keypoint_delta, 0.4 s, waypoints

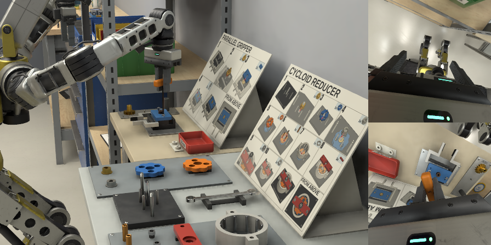R -68 447 1822, 0 100 0, -76 0 65, 17. L -422 360 2205, 0 100 0, 38 0 -92, 110. Base. Camera 584, 0 29 96, 100 1 0

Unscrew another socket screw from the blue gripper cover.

R500501501492500527508500473 L500500500 B500500500
